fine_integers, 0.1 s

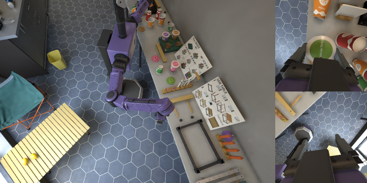R 412 -573 432, 0 0 -100, 0 -100 0, 94. L 59 843 148, -10 23 -97, 92 39 0, 91. Base. Camera 306 -788 1264, -7 40 -91, 99 17 0
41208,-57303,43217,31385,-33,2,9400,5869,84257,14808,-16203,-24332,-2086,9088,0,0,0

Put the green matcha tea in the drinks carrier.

41200,-57285,43223,31393,-32,2,9400,5821,84262,15069,-16186,-24311,-2107,8098,6,-3,0
